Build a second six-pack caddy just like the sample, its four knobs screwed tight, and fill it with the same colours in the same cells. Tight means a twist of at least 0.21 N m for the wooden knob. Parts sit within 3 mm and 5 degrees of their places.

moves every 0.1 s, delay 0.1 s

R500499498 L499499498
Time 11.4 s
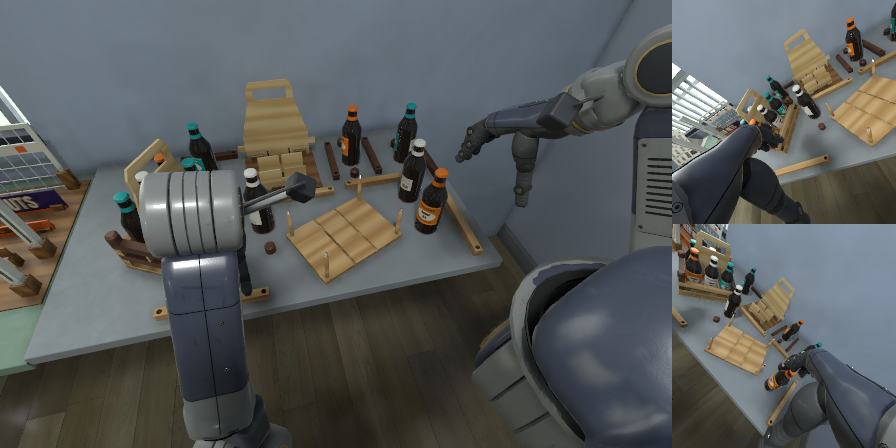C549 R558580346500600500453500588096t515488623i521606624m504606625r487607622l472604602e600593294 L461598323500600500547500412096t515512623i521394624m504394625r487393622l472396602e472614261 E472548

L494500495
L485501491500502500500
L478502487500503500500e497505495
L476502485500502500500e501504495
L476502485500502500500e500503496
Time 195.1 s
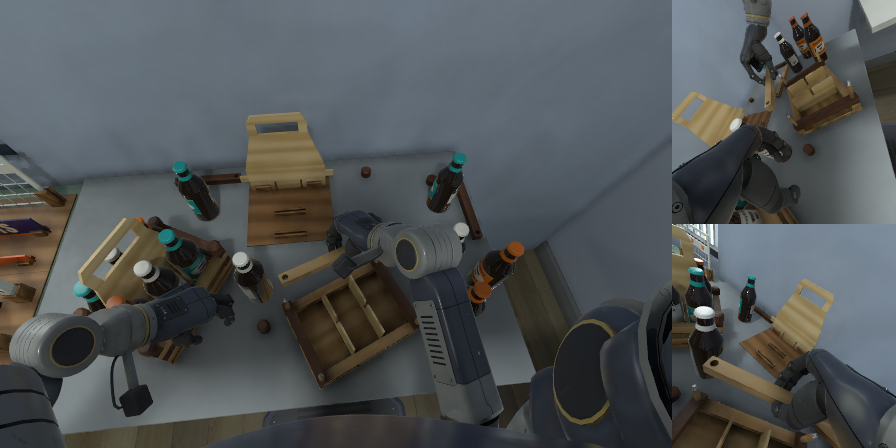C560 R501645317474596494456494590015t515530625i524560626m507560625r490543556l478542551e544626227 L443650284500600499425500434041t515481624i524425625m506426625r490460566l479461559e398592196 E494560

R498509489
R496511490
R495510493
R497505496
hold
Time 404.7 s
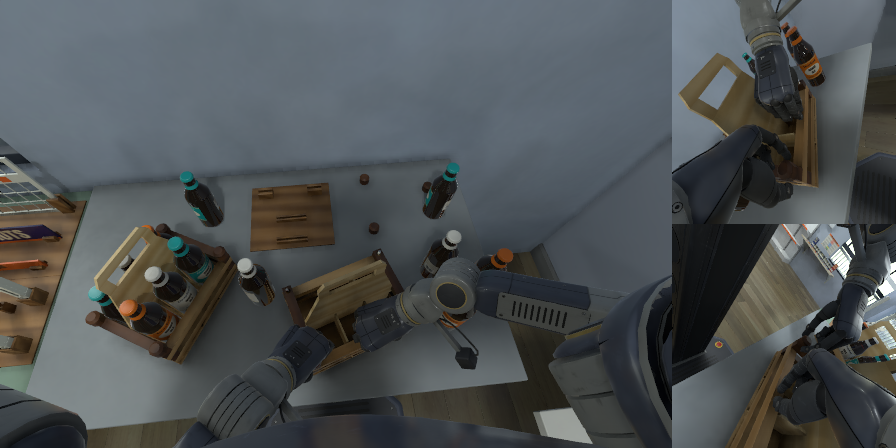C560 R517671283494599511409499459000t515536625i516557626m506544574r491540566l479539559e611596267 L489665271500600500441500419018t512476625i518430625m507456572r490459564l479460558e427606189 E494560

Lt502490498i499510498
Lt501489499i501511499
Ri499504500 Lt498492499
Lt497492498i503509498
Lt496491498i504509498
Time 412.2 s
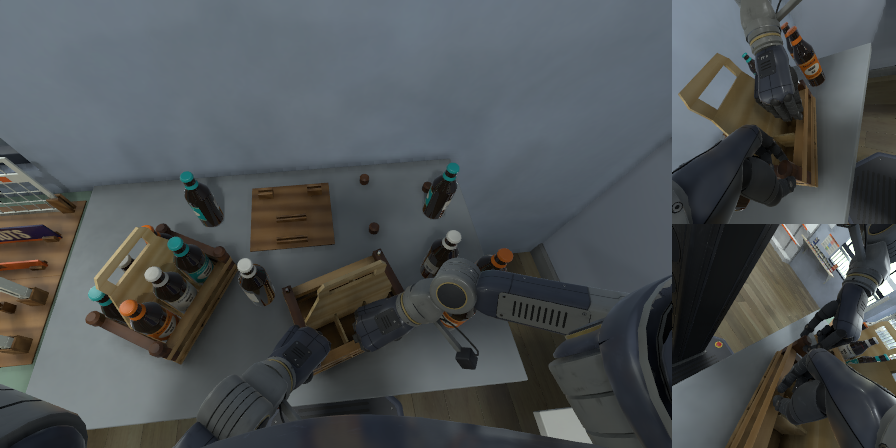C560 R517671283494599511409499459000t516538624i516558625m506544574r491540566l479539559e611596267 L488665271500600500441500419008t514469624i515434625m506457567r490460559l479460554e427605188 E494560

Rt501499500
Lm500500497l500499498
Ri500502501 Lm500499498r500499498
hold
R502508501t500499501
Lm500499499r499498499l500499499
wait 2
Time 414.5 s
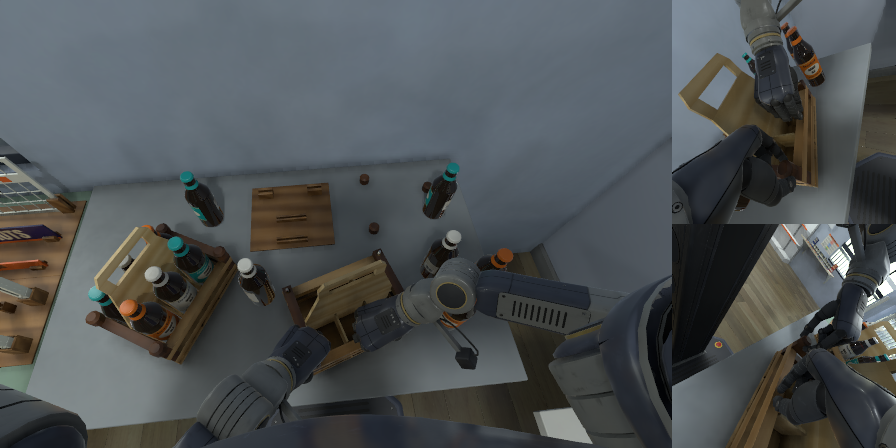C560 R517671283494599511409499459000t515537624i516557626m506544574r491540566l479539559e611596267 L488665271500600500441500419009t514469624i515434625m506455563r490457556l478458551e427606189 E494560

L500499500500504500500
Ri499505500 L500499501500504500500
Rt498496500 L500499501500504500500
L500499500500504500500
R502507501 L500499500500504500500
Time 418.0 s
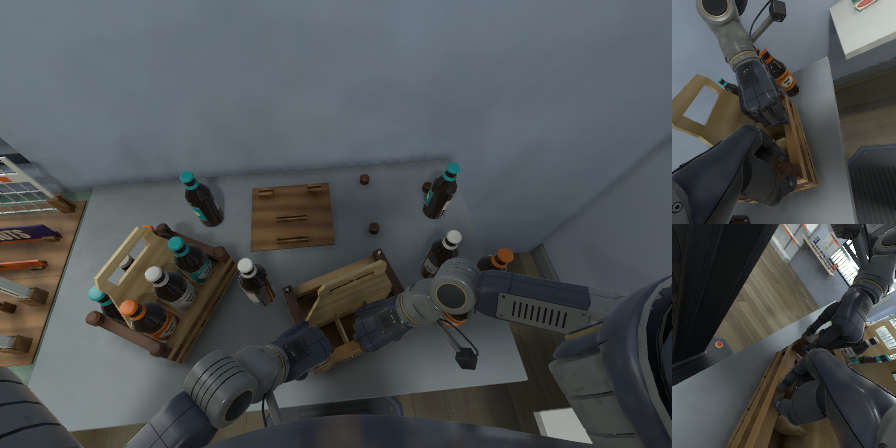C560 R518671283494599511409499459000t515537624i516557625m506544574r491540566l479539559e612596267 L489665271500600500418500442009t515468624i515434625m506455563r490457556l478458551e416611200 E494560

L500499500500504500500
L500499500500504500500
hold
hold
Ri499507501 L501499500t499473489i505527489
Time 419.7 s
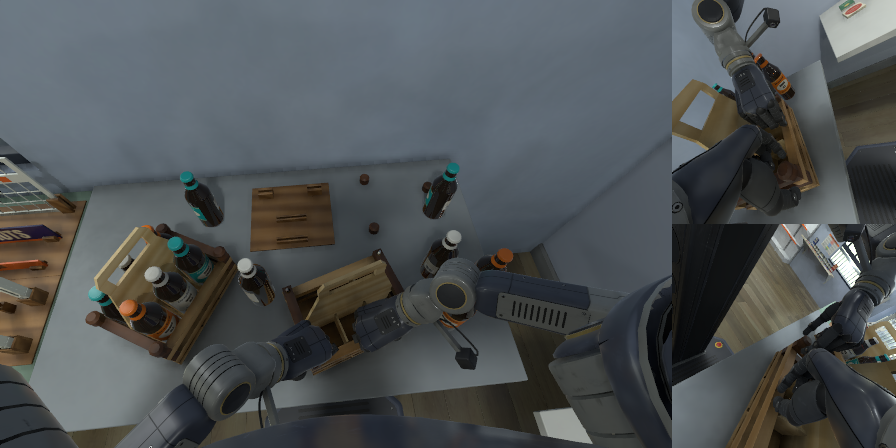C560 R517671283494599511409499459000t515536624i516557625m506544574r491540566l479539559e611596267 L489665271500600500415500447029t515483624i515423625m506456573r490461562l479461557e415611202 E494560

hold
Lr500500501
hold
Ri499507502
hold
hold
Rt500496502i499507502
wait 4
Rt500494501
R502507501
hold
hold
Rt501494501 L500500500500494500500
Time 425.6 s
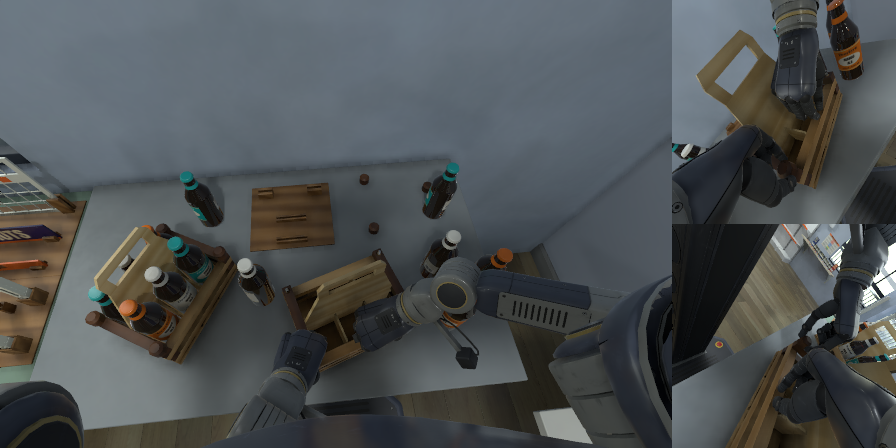C560 R518671283494599511409499459000t515536625i516558626m506544574r491540566l479539559e611595267 L489665271500600500472500404008t516468624i515434625m506456565r490459557l479459552e447596178 E494560

Rt501502499
hold
Lr500499499
Ri499500500
R502507501
Ri499500500
hold
hold
Ri499500500
Ri500499500
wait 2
L500499500500501500500
L500499500500502500500
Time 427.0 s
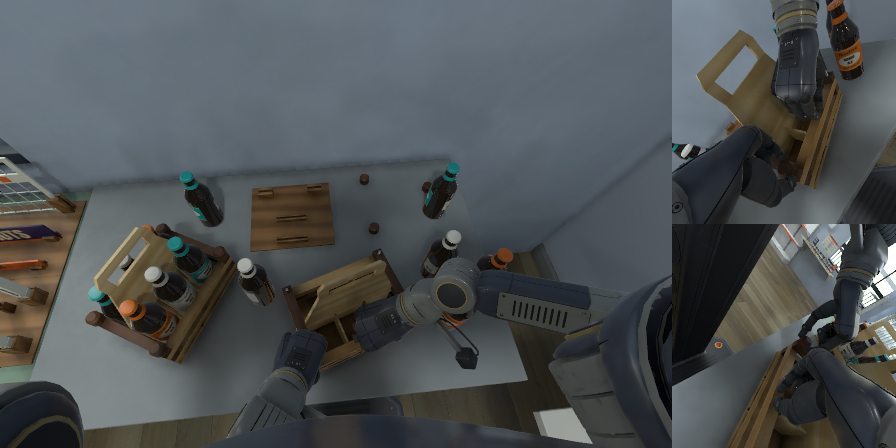C560 R517671283494599511409499459000t515537624i516557626m506544574r491540566l479539559e611595267 L489665271500600500472500404009t516468624i515434625m506455563r490458556l478459551e447596178 E494560

L500499500500503500500
R502508501t500501499 L500499500499504500500
L500499500499504500500
L500499500500504500500
Rt500500501i500501500 L500499500500504500500
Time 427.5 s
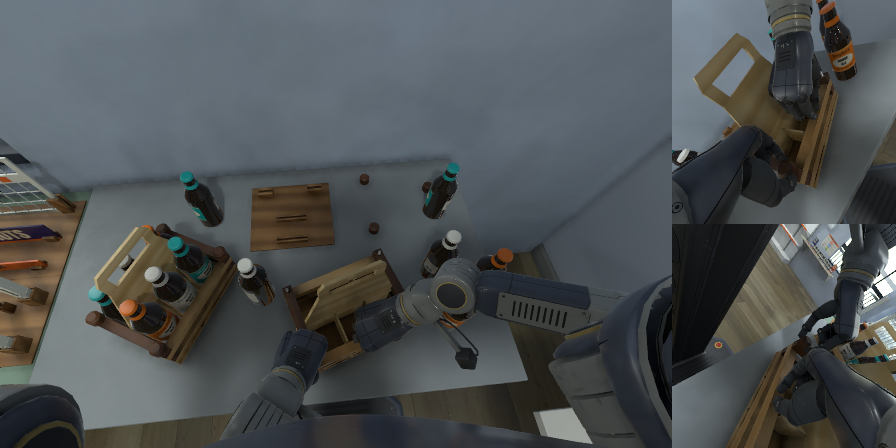C560 R517671283493599511409498459000t515537624i516556625m506544574r491540566l479539559e611596267 L489665271500600500466500406009t517468624i515434625m506455563r490458556l478459551e443598180 E494560

Rt500499501i500502500 L500499500500504500500
L500499500500504500500
Rt500498501i500502500 L500499500499504500500
R503507501t500497501 L500499500499504500500
Rt500496501 L501499500500504500500
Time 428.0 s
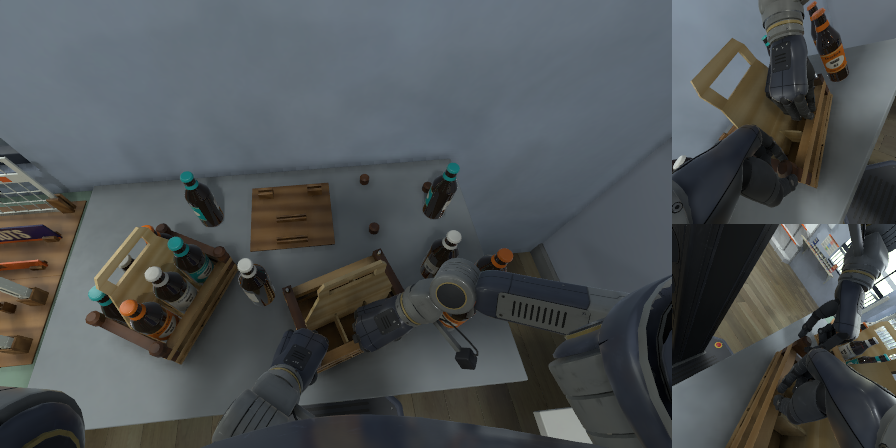C560 R517671283494599511409499459000t515539624i516557625m506544574r491540566l479539559e611596267 L489665271500600500460500409008t518468624i515434625m506455563r490458556l478459551e438601182 E494560

Rt500495501 L501499500500504500500
Lt499466484r499499500
Rt499494501i499501501 L501499500500502500500
hold
R503508501 L501499500500502500500
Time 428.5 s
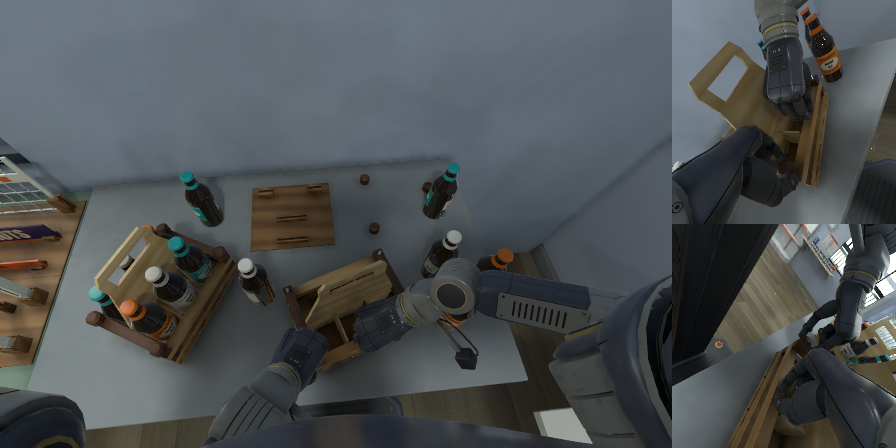C560 R517671283494599511409499459000t515538624i516557625m506544574r491540566l479539559e612596267 L489665271500600501456500410009t519468624i515434625m506455563r490457556l478459551e436602183 E494560

Rt500495502
Rt500495502i499503502 L501499500499502500500
Ri499504502
Ri499504501 L501499500500502500500
Rt500494502i499505501 Lt498466483i507536482
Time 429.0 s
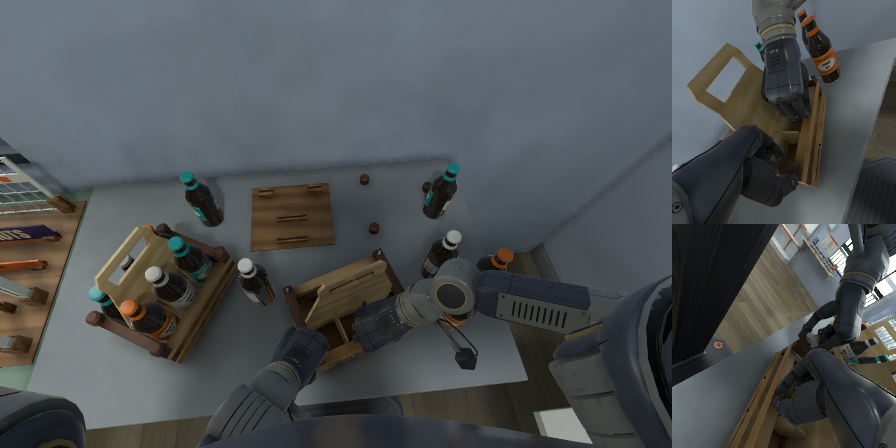C560 R517671283494599511409499459000t515537624i516555626m506544574r491540566l479539559e612596267 L489665271500600500453500412009t519468624i515434625m506455563r490457556l478459551e434602184 E494560

R504508501i499506501 L501499500500502500500
Rt500493501
L501499500499502500500
R503507501i499505501
Ri499506501 L501499500500502500500
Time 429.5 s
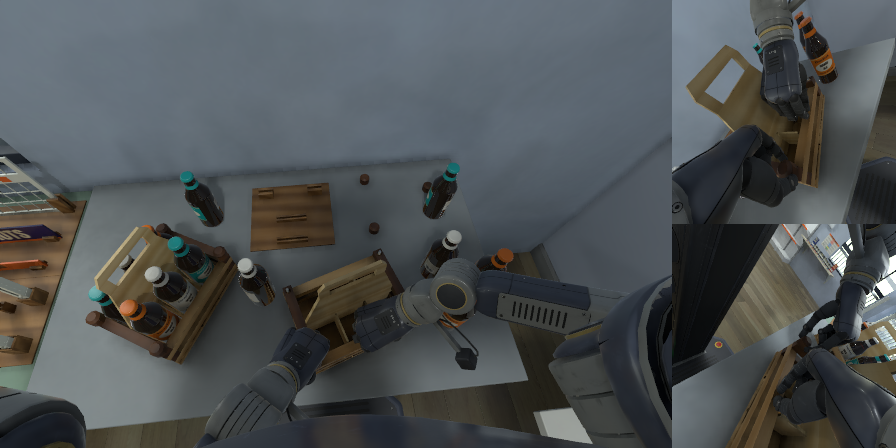C560 R517671283494599511409499459000t515537624i516556625m506544574r491540566l479539559e612596267 L489665271500600500451500413009t518468624i515434625m506455563r490457556l478459551e433603185 E494560

R503508501 Lt497466483
Ri499506501 L501499500500502500500
Rt501494502
L500499500499502500500
hold
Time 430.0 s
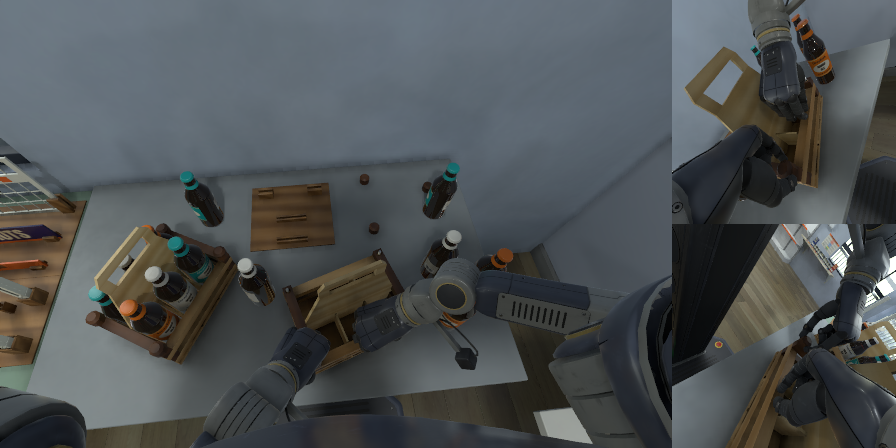C560 R517671283494599511409499459000t515536624i516557625m506544574r491540566l479539559e611596267 L489665271500600501449501414009t517468624i515434625m506455563r490457556l478459551e432603185 E494560

Ri499506502 L500499500500502501500
L500499500500502501500
R503507501t501493502 L500499500500502500500
hold
L500499500499502500500
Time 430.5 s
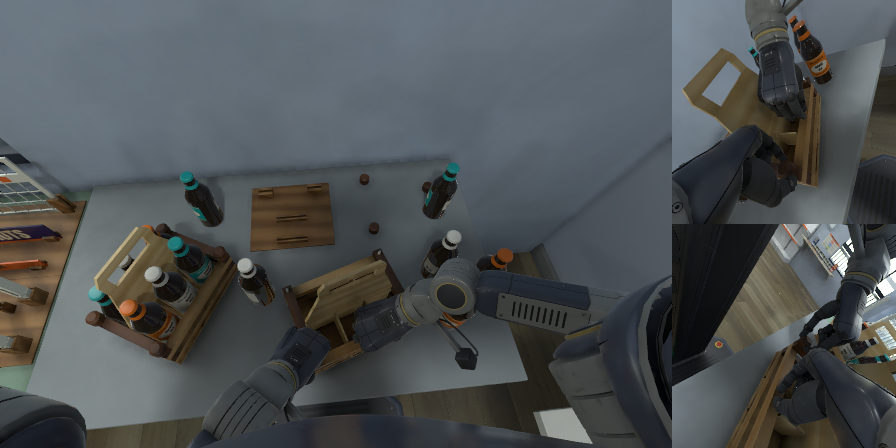C560 R517671283494599511409499459000t515537624i516557625m506544574r491540566l479539559e611595267 L489665271500600501447500415009t517468624i515434625m506455563r490457556l478459551e431604186 E494560

hold
Rt502492501 L500499500500502500500
L500499500500503500500
L500499500500504500500
L500499500500504500500
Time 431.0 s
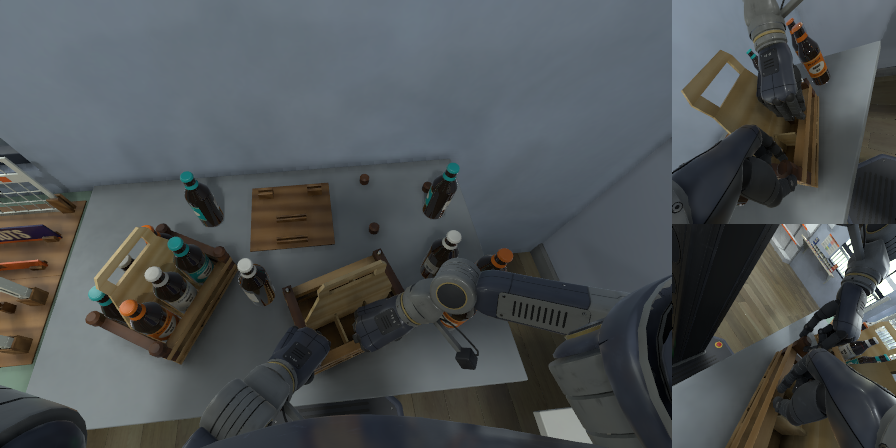C560 R517671283494599511409499458001t515535624i516557626m506544574r491540566l479539559e611595267 L489665271500600500444500417009t517468624i515434625m506455563r490457556l478459551e428605187 E494560

L500499500499504500500
L501499500499504500500
Rt502495502 L501499500500505501500
Rt502496502 Lt497466484i507537482
Rt501496502 L500499500500502500500
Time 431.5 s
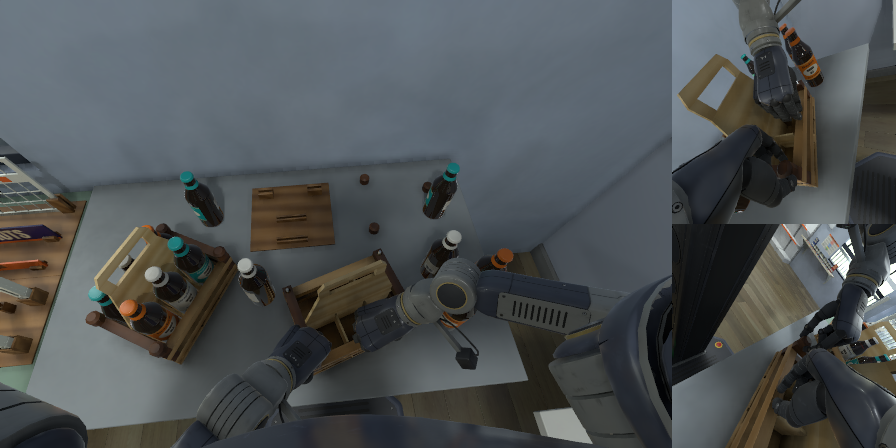C560 R518671283494599511409499458001t515534624i516557626m506544574r491540566l479539559e612595267 L489665271500600500439500421009t517468624i515434625m506455563r490457556l478459551e426606189 E494560

Ri499506501
Rt501496501
hold
Ri499504501 Lt498482493i504520493
Lt500499500i500501500
Lt500501500i500499500
Lt500502500i500497500
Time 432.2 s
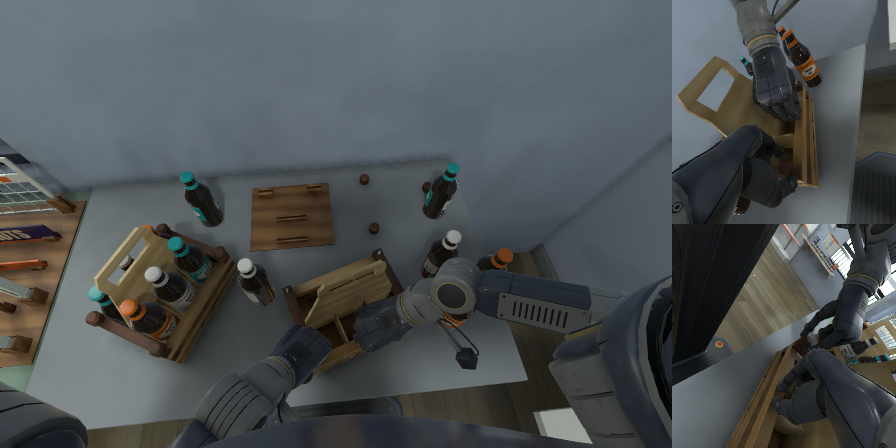C560 R518671283494599511409499459000t515536625i516559626m506544574r491540566l479539559e611595267 L489665271500600501438500422011t517470624i515433625m506455563r490457556l478459551e425606190 E494560

Ri499503501 Lt499503500i500497500
Lt499510500i500492500m500501503r500501502l500501501
Lt499513500i500491500m500500506r500500504l501502505
Lt499509500i500495500m500500506r500501504l500501504
Lm500500506r501503504l500501503
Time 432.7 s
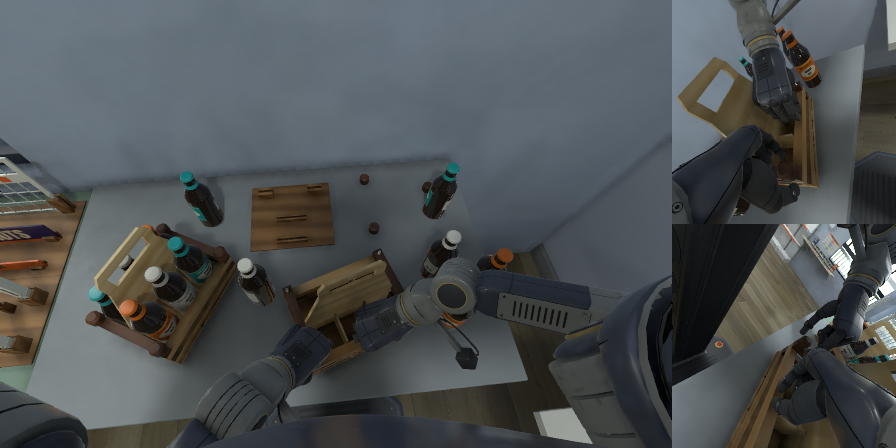C560 R518671283494599511409499459000t515535625i516558626m506544574r491540566l479539559e611595267 L489665271500600501438500422028t516483624i515423625m506456568r490457560l478460554e425606190 E494560

Rt501497500i499503500 Lm500501505r500502504l500501504
Lm500501504r500501504l501501504
Lr500499503l501500504
Lr500500502
hold
Rt501498501i499502501
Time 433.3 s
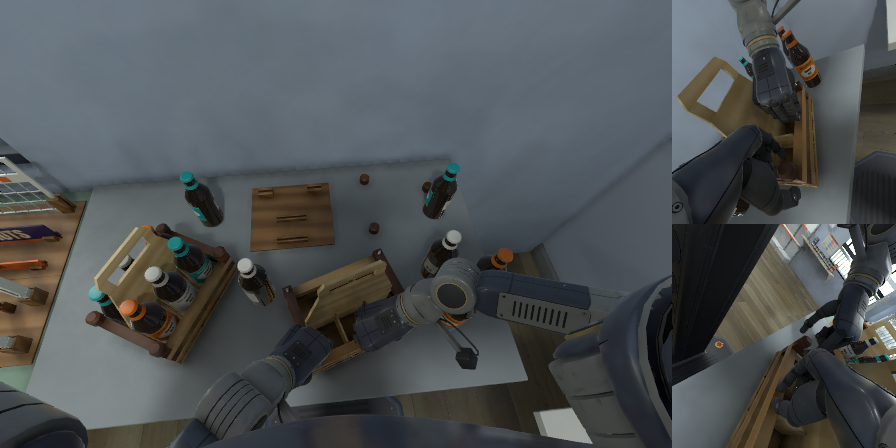C560 R518671283494599511409499459001t515535624i516558626m506544574r491540566l479539559e611595267 L489665271500600501438500422028t515483624i515424625m506457574r490460566l479461560e425606190 E494560

Lr500500501
Rt501499501
hold
Ri500502501
hold
Ri500501500
Rt502500500
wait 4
L500500500500493500500
Ri500500501 L500500500500486500500
Rt501501500 L501500500500484500500
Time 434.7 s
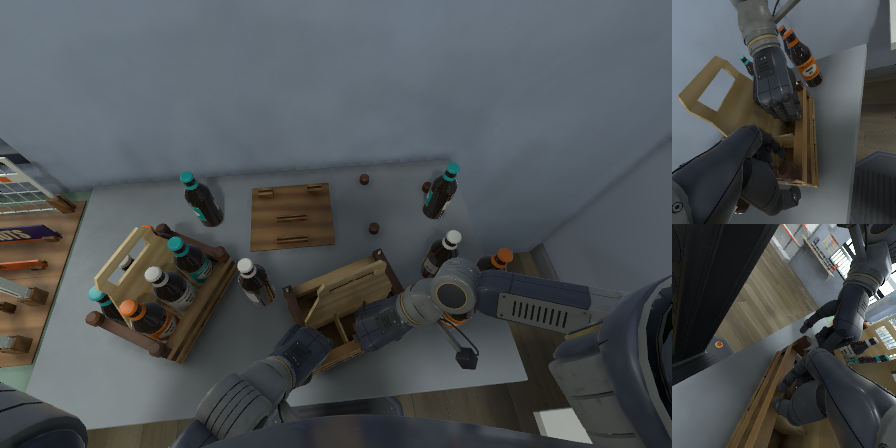C560 R518671283494599511409499459001t515535624i516558626m506544574r491540566l479539559e612595267 L489665271499600500443500417028t515483624i515424625m506457574r490460566l479461560e430604186 E494560

L501500500500484500500
Ri500501500 L500500500500484500500
Rt501502500 L499500500500484500500
L500500500500484500500
Rt501502500 L500500500500484500500e530484491
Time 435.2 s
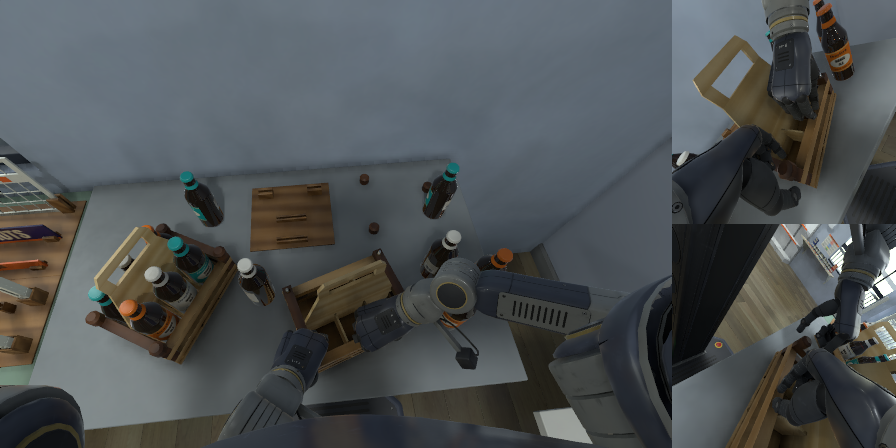C560 R517671283494599511409499459000t515535625i516558626m506544574r491540566l479539559e611595267 L489665271499600500471500404028t515483624i515424625m506457574r490460566l479461560e448596178 E494560

L500500500500484499500e522488495
Ri500500499 L500500500500484499500e519491497
L499501500500484500500e517493499
Rt501502500 L499501500500485500500e513496500
Ri500499500 L500500501500491500500e507499501
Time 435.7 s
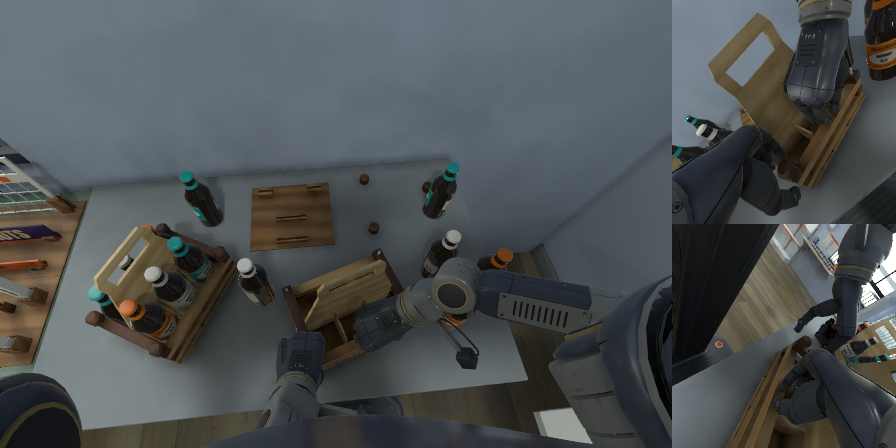C560 R518671283494599511409499459000t515537624i516558625m506544574r491540566l479539559e611595267 L489665271500600500499500400028t515483624i515424625m506457574r490460566l479461560e457591177 E494560

Rt502500500 Le502500501
hold
Ri500499500 L498500500500500500500
Rt502500500
Rt502500500 Lt500496500i500504500
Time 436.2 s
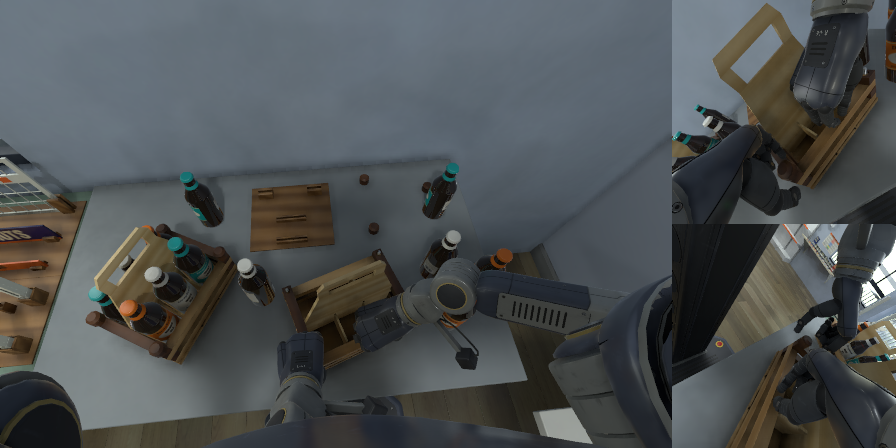C560 R518671283494599511409500459000t515537624i516557625m506544574r491540566l479539559e611595267 L489665271500600500507500400028t515483624i515424625m506457574r490460566l479461560e459591177 E494560

Lt500495500i500505500
hold
Ri500500501 Lt500496500i500504500
Lt500497500i500504500
R501507501 Lt500497500i500504500
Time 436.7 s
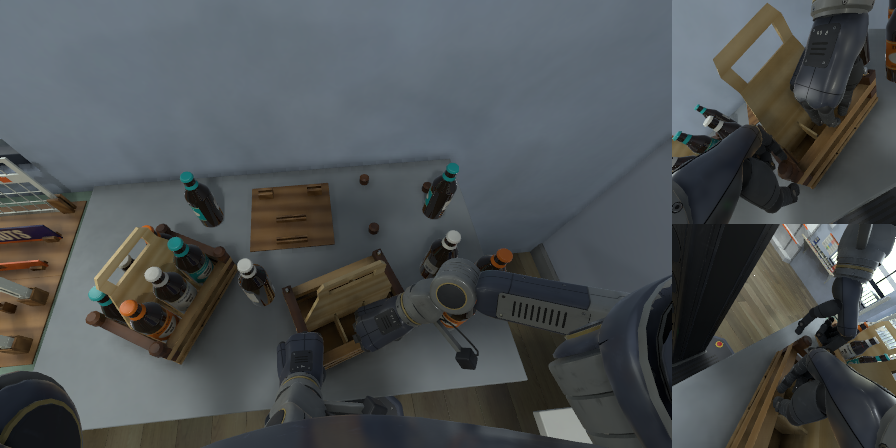C560 R518671283494599511409499459000t515536624i516556625m506544574r491540566l479539559e611595267 L489665271500600500507500400020t515478624i515429625m507457574r490460566l479461560e459591177 E494560

Rt503501500i500502500 Lt500496500i500505500
Li500499500
Lt499496500i500499500
Ri499502501 Lt499496500
Ri499502501 Lt500496500
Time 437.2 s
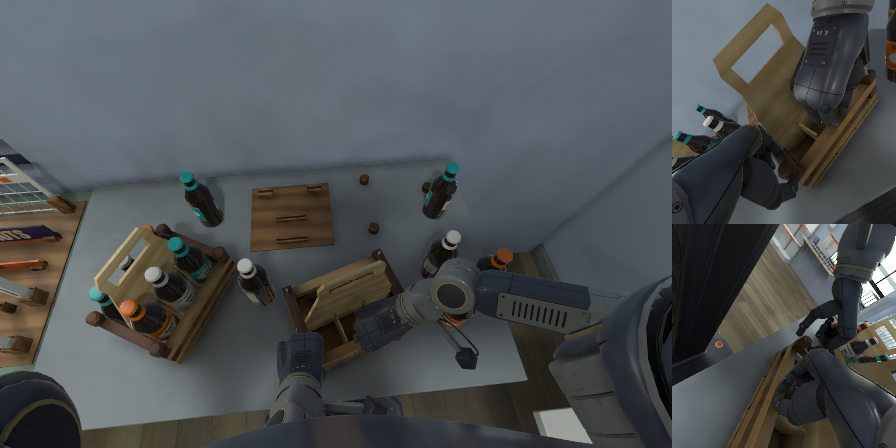C560 R517671283494599511409499459000t515536624i516557625m506544574r491540566l479539559e611596267 L489665271500600500507500400014t515473624i515430625m507457574r490460566l479461560e459591177 E494560

Lt500496500
Lt500496500
Ri499504501 Lt501488497i502514497m500500499r500500499l500500499
Lt503474490i504528491m500500497r500500497l500500497
Lt504464482i506537483
Lm500500497r500500497l501500497
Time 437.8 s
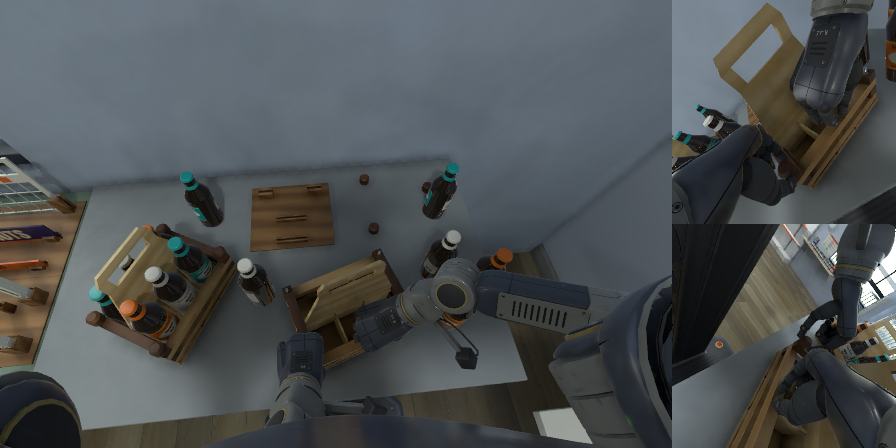C560 R517671283494599511409499458000t515536624i516556625m506544574r491540566l479539559e611596268 L489665271500600500507500400009t515468624i515433625m507457572r490460564l479461558e459591177 E494560

Ri499505501 Lt504464482i506537482m500500497r500500497l501499497
Li506537483m500500497
Lm500500497r500500497l500500498
Ri499505501 L500500500500500500500m500500497l500500498
Lm500500497r500499497l500500498
Ri499505501
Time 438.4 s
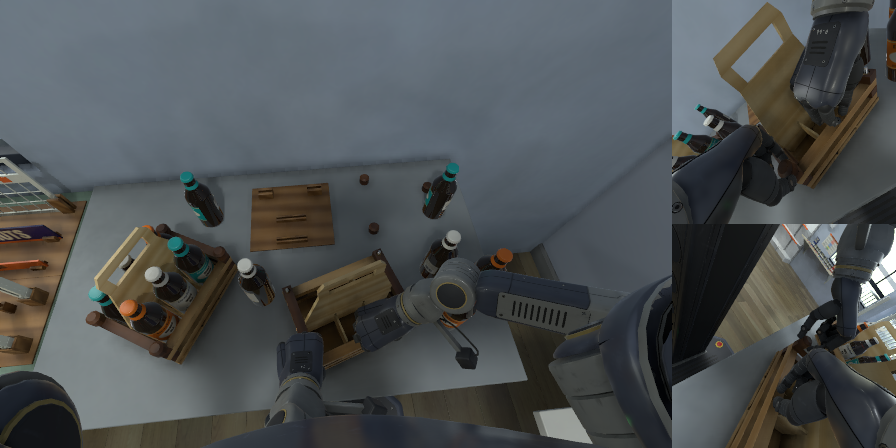C560 R518671283494599511409499458000t515536624i516557625m506544574r491540566l479539559e611595268 L488665271499600501507501400008t516468624i516433625m507457566r490460559l479460553e459591177 E494560

Ri499505501 Lm500499498r500499498l500499498
hold
Rt503501501i499505501
Lm500499499r500499499l500499499
hold
Rt503499500i499504501
hold
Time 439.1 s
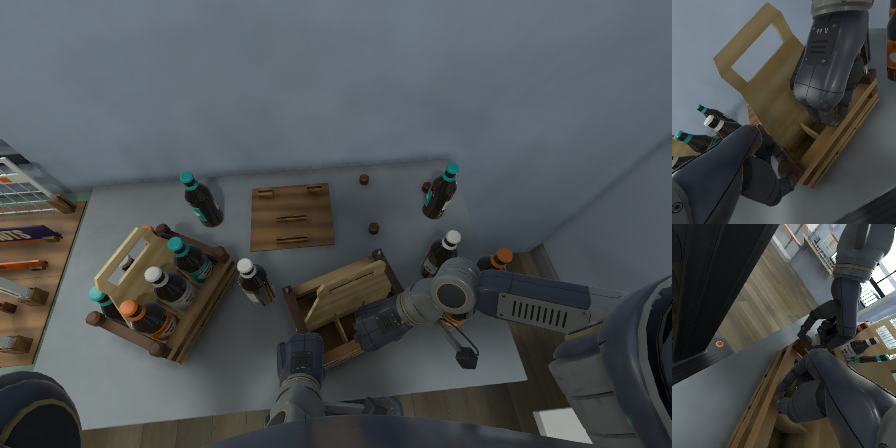C560 R518671283494599511409500458000t515537624i516558625m506544574r491540566l479539559e611595268 L489665271499600500507500400009t516468624i516433625m507455563r490458556l478458551e459591177 E494560

R500507500i499503501
hold
Rt503499500i499503501
hold
hold
hold
Rt503500501 L500500501500500500500
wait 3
Ri499503501
Rt503499500
L500500500500502500500
Rt503499500 L500500500500504500500
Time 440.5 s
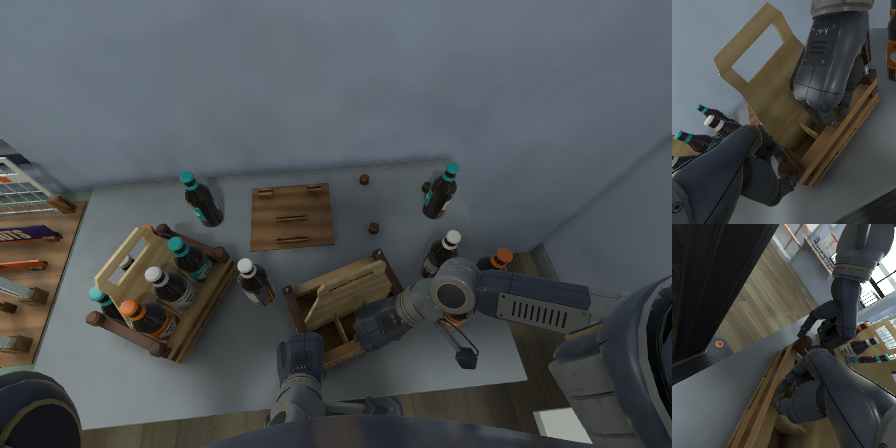C560 R518671283494599511409500458000t515536625i516557626m506544574r491540566l479539559e611596268 L489665271499600501507501400009t516468624i516433625m507455563r490458556l478458551e459591177 E494560

L500500501499504500500
L500499501499504500500
L500499500500504500500
L500500501500504500500
L500500501500504499500
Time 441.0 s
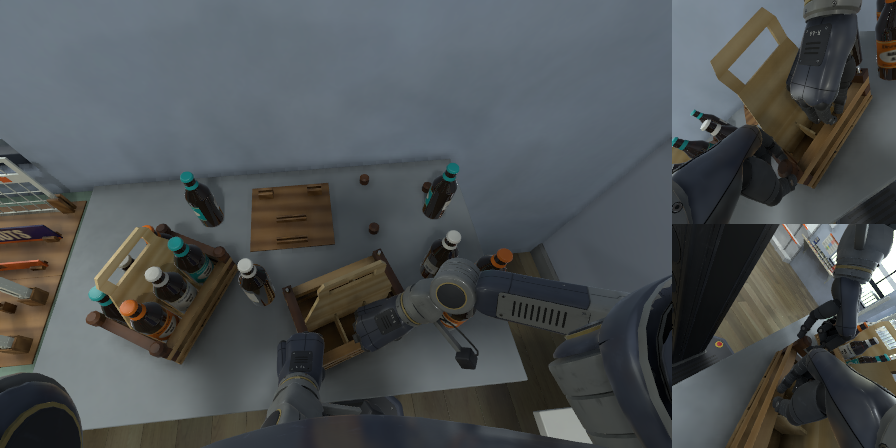C560 R518671283494599511409499458000t515536624i516557625m506544574r491540566l479539559e611595267 L489665271499600501501501400009t517468624i515433625m507455563r490458556l478458551e456592177 E494560

L500499500500504500500
L501500500500504500500
Rt502500500 L501500501499505500500
Ri499505501 L501499500499505500500
L501500500500504500500
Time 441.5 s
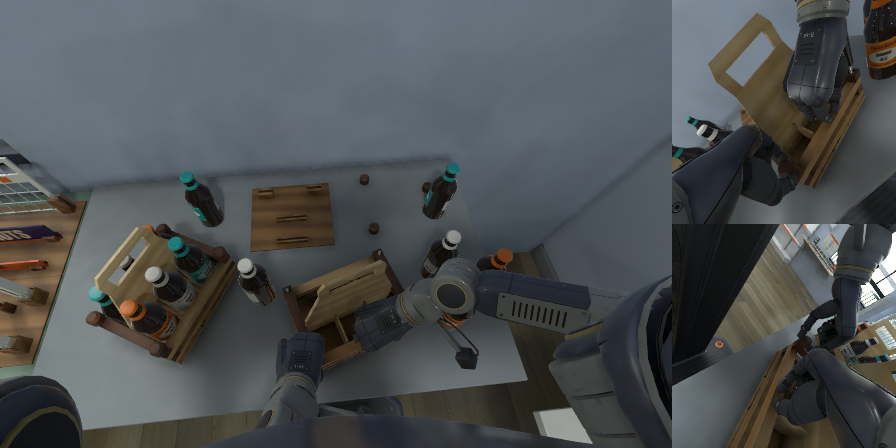C560 R518671283494599511409499458000t515536624i516557625m506544574r491540566l479539559e611595268 L488665271499600500493500400009t518468624i515433625m507455563r490458556l478458551e452594178 E494560

L501500501500504499500t500465482i507537482r499499499
L501499500500505499500
L501500500500505500500
hold
Ri499505502 L501499500499502500500t498465483
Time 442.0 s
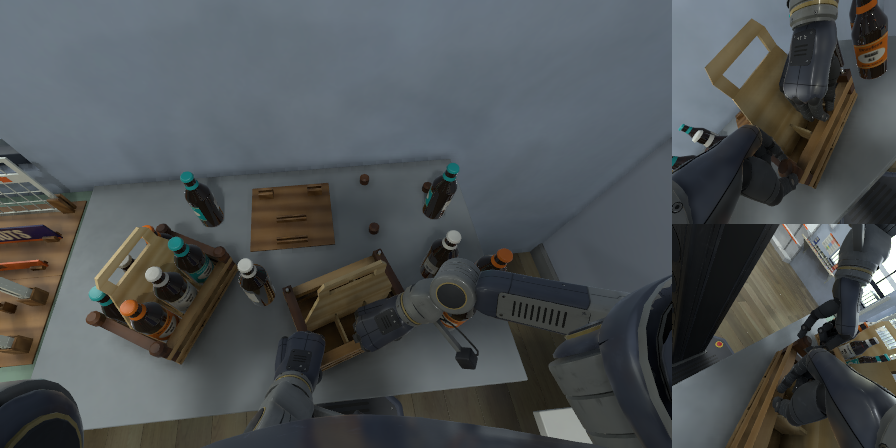C560 R518671283494599511409499458000t515536624i516557625m506544574r491540566l479539559e612595267 L488666271499600501486501401009t519468624i515433625m507455563r490457556l478458551e448596178 E494560

L501499500499502500500
Rt502501501 L501500500500502500500
L501500500500502499500
Ri499507501 L501499500500502499500
L501500500500503500500
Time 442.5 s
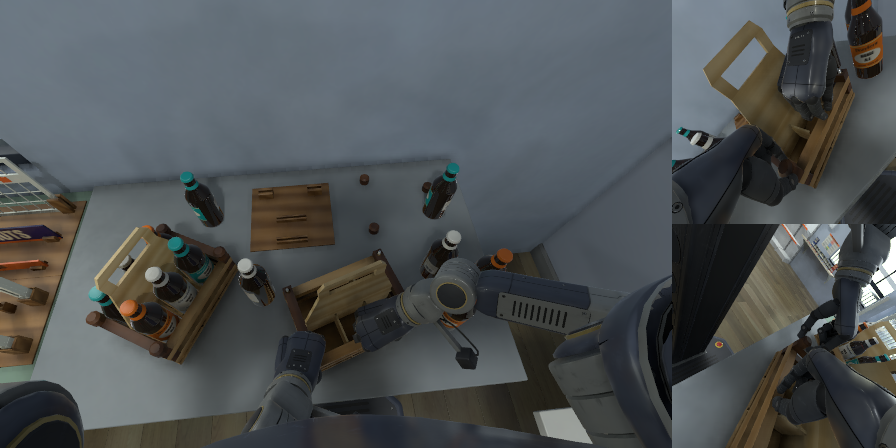C560 R518671283494599511409499459000t515537625i516557626m506544574r491540566l479539559e611595268 L488665271500600501484501401009t519468624i515433625m507455563r490457556l478458551e447596179 E494560

Rt501500500
L501499500499502500500t497465483i507538482
hold
Rt501499500 L501500500500502500500
hold
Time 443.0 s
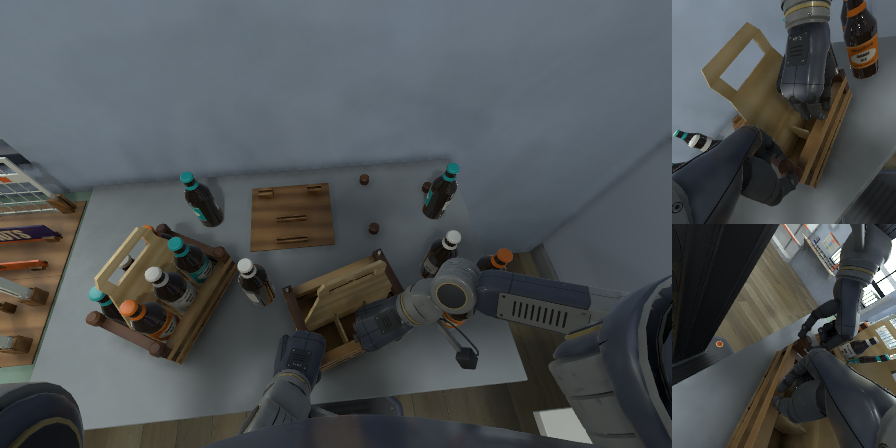C560 R518671283494599511409500459000t515537625i516558626m506544574r491540566l479539559e611595267 L488665271499600500482500402009t518468624i515433625m507455563r490457556l478458551e446597179 E494560

Rt501498500i499505501 L501499500500502499500
L501500500499503499500
Rt501499500 Lt496465483
Ri499505501 L501499500500502500500
L501499500500502500500
